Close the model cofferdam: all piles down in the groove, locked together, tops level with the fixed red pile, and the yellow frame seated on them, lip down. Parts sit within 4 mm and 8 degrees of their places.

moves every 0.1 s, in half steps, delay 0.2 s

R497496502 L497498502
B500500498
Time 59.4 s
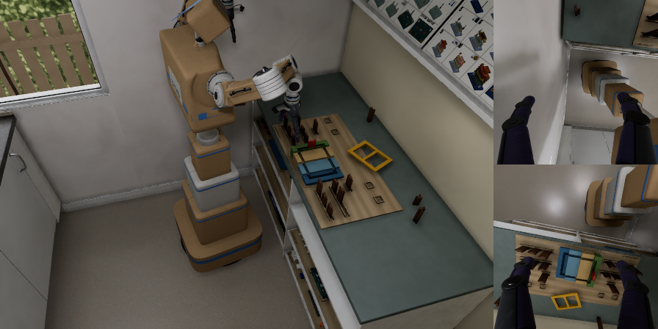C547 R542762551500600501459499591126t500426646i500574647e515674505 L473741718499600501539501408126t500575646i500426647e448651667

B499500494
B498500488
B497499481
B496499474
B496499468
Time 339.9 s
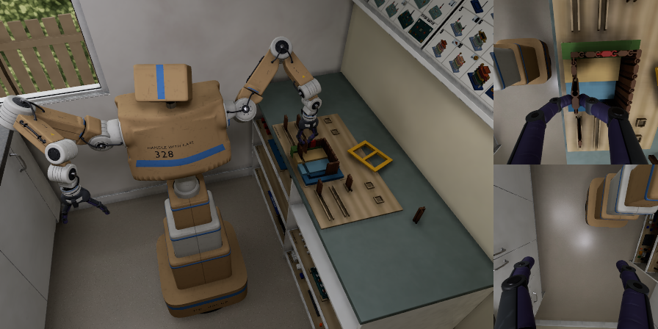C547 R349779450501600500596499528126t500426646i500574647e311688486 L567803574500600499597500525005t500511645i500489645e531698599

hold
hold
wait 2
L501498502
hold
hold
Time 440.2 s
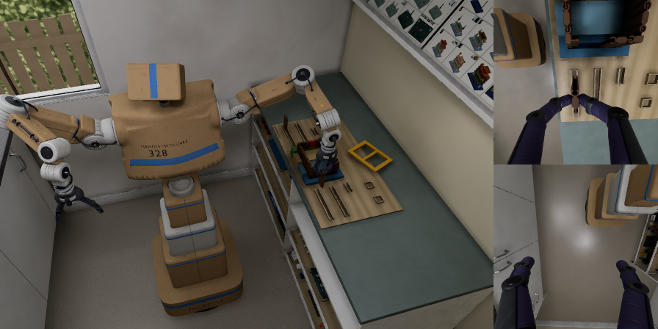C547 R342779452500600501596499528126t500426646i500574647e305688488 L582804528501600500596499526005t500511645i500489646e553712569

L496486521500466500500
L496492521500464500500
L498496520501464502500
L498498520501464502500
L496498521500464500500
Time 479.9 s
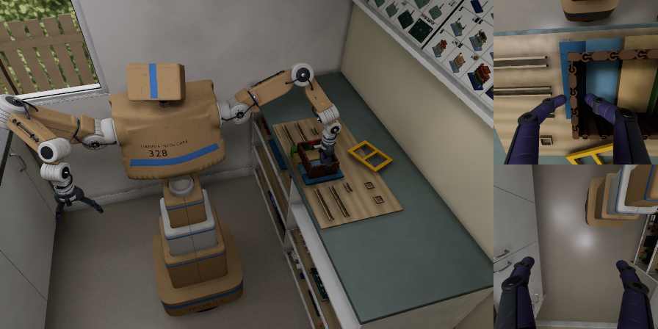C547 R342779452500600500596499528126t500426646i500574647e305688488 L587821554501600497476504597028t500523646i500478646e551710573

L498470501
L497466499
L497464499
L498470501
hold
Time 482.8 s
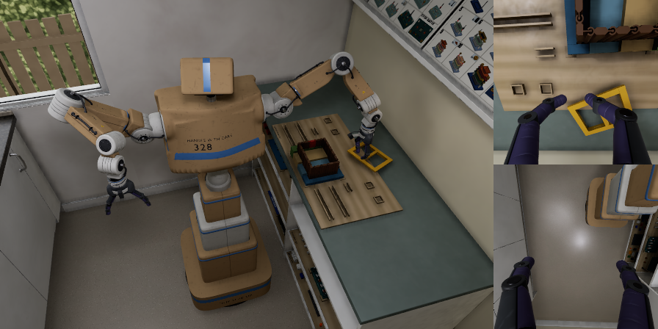C547 R385779460501600501596499528126t500426646i500574647e347688496 L630811562501600496476504597028t500522646i500478646e590703582

L513502513502494499500t500503500i500497500
L522500529504486495500
L533502543506480494500
L542502552508476493500
L547506556509474492500
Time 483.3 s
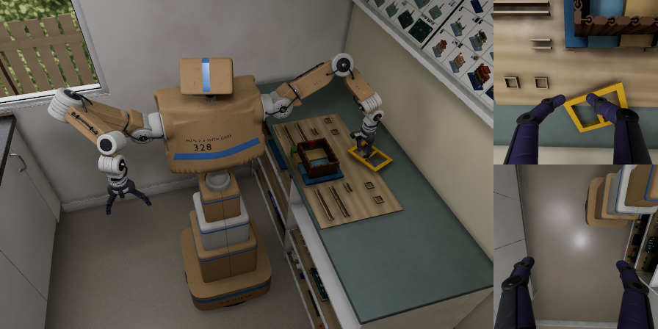C547 R386779460500600500596500528126t500426646i500574647e348688496 L634812566503600499469502595032t500525646i500476646e591704582

L547512556511472491500
L546524554509474492500
L543538549509478492500
L535552540508482493500
L525560531506484494500
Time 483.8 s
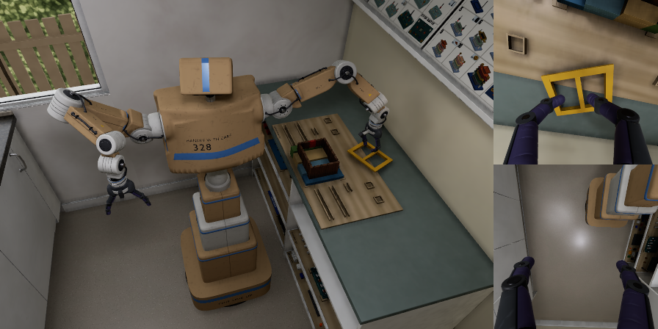C547 R385779460501600500596499528126t500426646i500574647e348688496 L646817581507599508448497585033t500525646i500475646e595712581

L516552523505488497500
L509536516503494498500
L502516508
L499502503501500497500
hold
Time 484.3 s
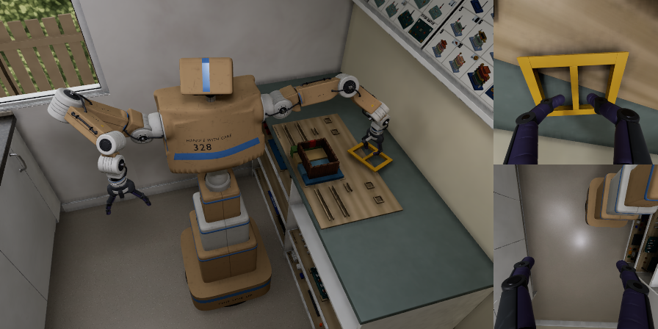C547 R386779460501600501596499528126t500426646i500574647e348688496 L652830587508599513439495579033t500525646i500475646e599727579

hold
hold
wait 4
L500504504499498498500
L502510508
L502516508497500499500
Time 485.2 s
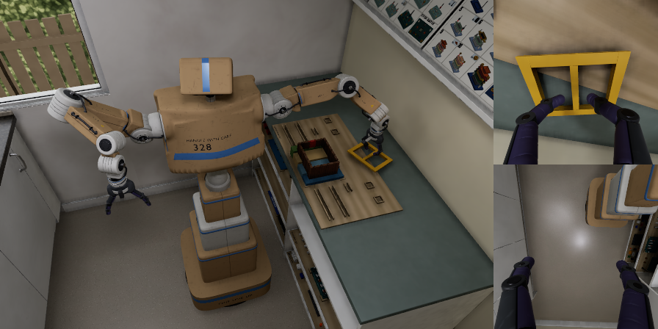C547 R385779460500600500596499528126t500426646i500574647e348688496 L652830587509599513439495579033t500525646i500475646e599727579

L502518508
L499520505
L499520503
L499520503
L499516503
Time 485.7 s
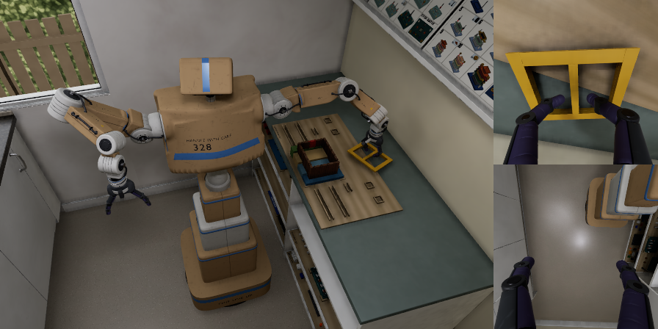C547 R386779460500600500596499528126t500426646i500574647e348688496 L653835589510599512438496579033t500525646i500475646e600732579

L497510502
L497506502
L497504502
hold
L497498499
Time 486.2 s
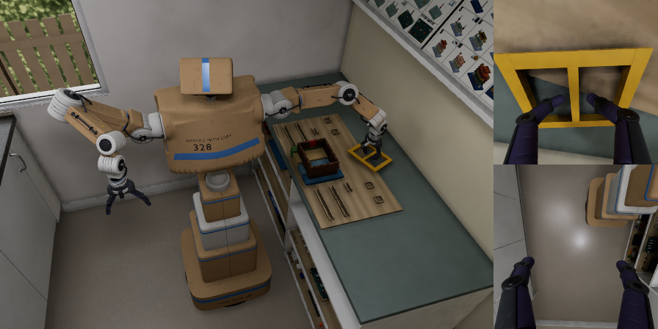C547 R385779460500600500596499528126t500426646i500574647e348688496 L653840589510599512438497579033t500525646i500475646e600736578

hold
hold
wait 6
Lt500495500i500504500
hold
Lt500495500i500504500
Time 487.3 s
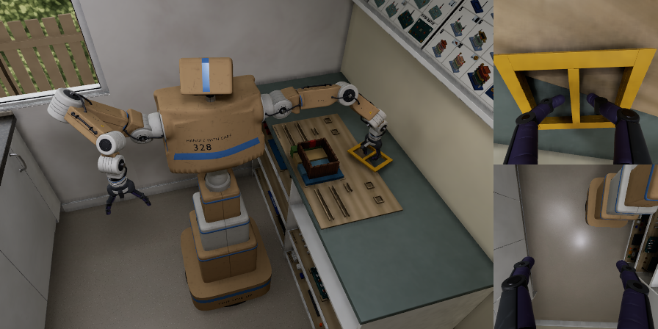C547 R385779460500600500596499528126t500426646i500574647e348688496 L653840589510599512438497579033t500525646i500475646e600737578

Lt500495500i500504500
Lt500495500i500504500
Lt500495500i500504500
Lt500495500i500504500
Lt500495500i500504500
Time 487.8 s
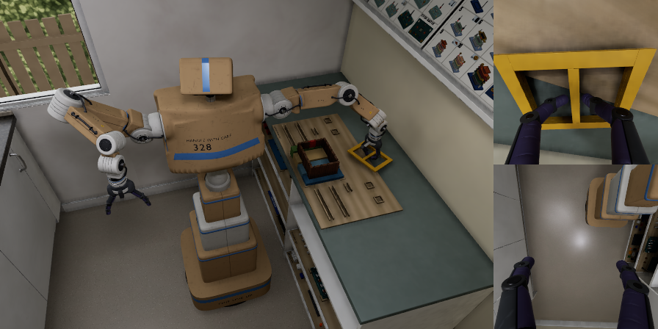C547 R385779460500600500596499528126t500426646i500574647e348688496 L653840589510599512438497579019t500517646i500481646e600737578

Lt500495500i500504500
Lt500501500i500504500
Lt500491496i500513495
Lt500480489i500528485
Lt500471482i500539474
Lt500472483i500538475
hold
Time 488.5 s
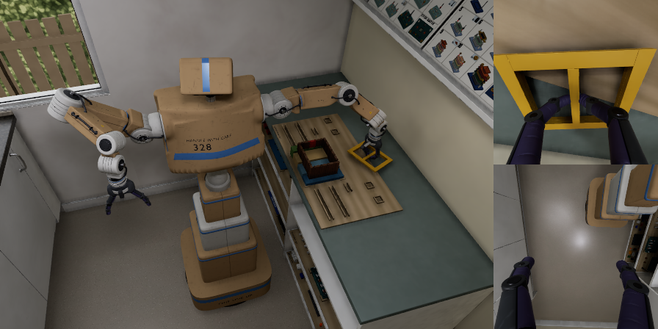C547 R386779460500600500596499528126t500426646i500574647e348688496 L653841588510599512438497579008t500511645i500487646e600737578

hold
Lt500473484
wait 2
L497492502
L497488502
L498482501
L498476501
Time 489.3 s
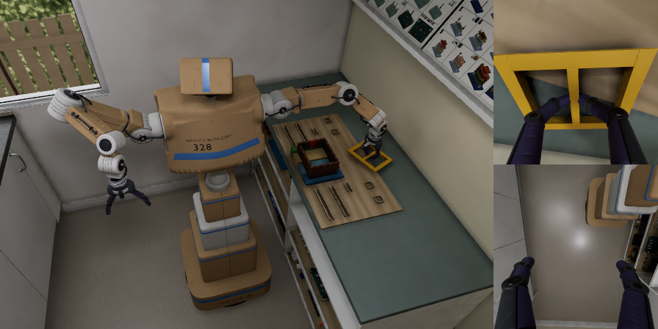C547 R385779460500600500596499528126t500426646i500574647e348688496 L653840589510599512438497579007t500510645i500487646e600736578

L498472501
L497468502
L495460503500504500500
L492456502499506498500
L488456503501510497500
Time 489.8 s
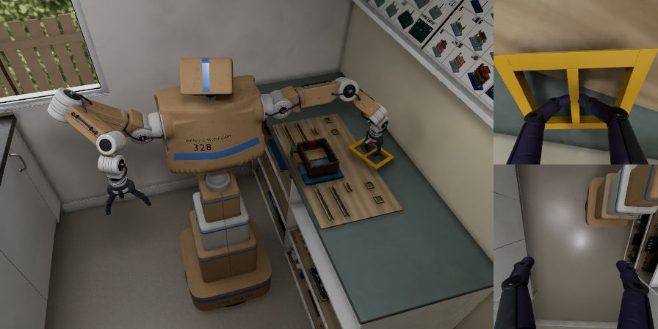C547 R386779460500600500596499528126t500426646i500574647e348688496 L653833589510599512439497579007t500510645i500487646e599730579

L485460502501514497500
L484462505501516497500
L486466504498516497500
L486466504498518497500
L486468504500516496500
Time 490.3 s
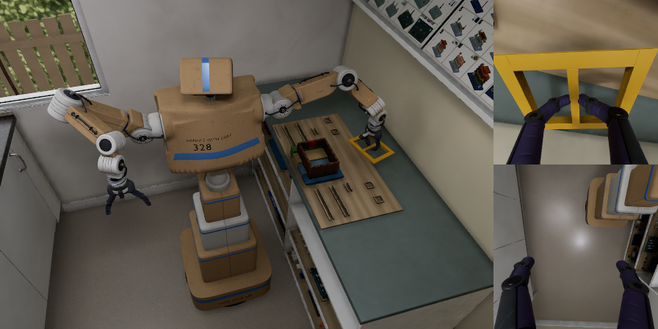C547 R385779460500600500596499528126t500426646i500574647e348688496 L651824589514598511448498585007t500510645i500487646e597720581

L485468502500516496500
L484468505501516497500
L484468505501516497500
L486468504500516496500e484466500
L485468502498516497500
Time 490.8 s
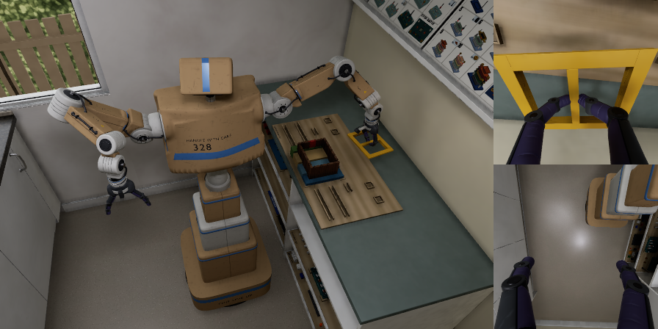C547 R385779460500600500596499528126t500426646i500574647e348688496 L648817590519598509461499592007t500510645i500487646e593710584

L485468502499516498500
L488474503499512498500
L490482503499508498500
Lt500474485i500539475
L497494502500502500500
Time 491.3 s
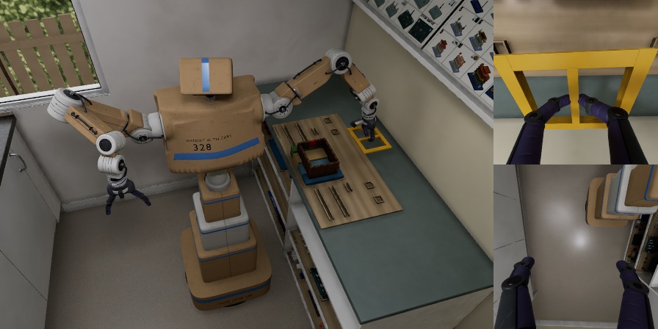C547 R385779460500600500596499528126t500426646i500574647e348688496 L645810590523597505474501597007t500510645i500487646e588702585

hold
hold
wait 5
B500498500
B500488500
B500473500
